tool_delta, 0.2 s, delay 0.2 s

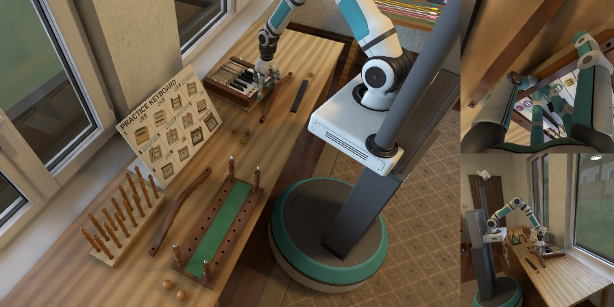R 164 951 1198, 1 100 -1, -81 1 59, 8, tips 0 -13 146, 89 -29 145, 6 9 146, -6 9 146, -89 -29 146. Base. Camera 1017, 0 77 63, 100 0 0

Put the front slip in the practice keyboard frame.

R500500501500500500492t500513492i500500500m495489493r505489494l500500499
